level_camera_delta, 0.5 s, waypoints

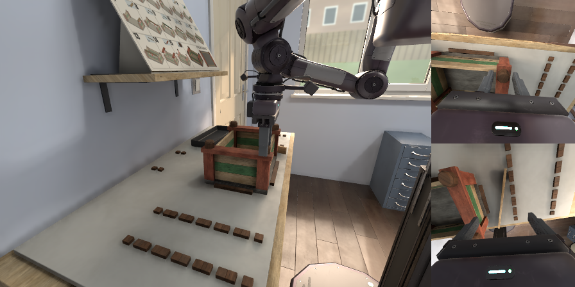R 186 170 781, 0 100 0, 45 0 89, 110. L 118 183 466, 0 100 2, -37 2 -93, 41. Camera 323, -1 34 94, 100 3 0

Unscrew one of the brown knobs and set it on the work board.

R500500500500500500500 L499500499500500500491
